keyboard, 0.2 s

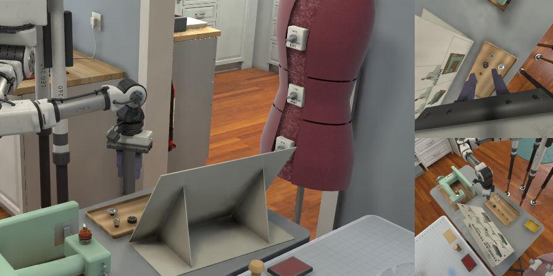R -160 727 1549, 0 100 0, -98 0 19, 35. Base. Camera 901, 3 37 93, 100 -7 0

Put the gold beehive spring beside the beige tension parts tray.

> a6 r23 s30 x3
